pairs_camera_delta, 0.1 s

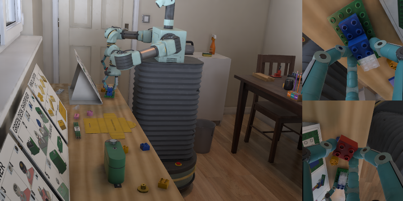R -288 -227 2285, -7 95 29, 98 12 -16, 19, tips 0 -36 147, 5 5 145, -7 6 147. L -249 -78 2093, -9 96 28, -99 -6 -11, 19, tips 0 38 147, 7 -4 145, -5 -4 146. Base. Camera 598, 7 -95 -29

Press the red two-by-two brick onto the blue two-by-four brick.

R: position x=+0 y=+0 z=+0 grip=-15 thumb thumb_x=+1 thumb_y=+18 thumb_z=-6 index index_x=-13 index_y=-10 index_z=-10 middle middle_x=+16 middle_y=-12 middle_z=-11 | L: position x=-1 y=+4 z=+2 rotation rx=+0.1 ry=+0.0 rz=+0.1 grip=-15 thumb thumb_x=+0 thumb_y=-21 thumb_z=-7 index index_x=-10 index_y=+14 index_z=-9 middle middle_x=+11 middle_y=+14 middle_z=-10 | base forward=+0 left=+0 turn_left=+0.0
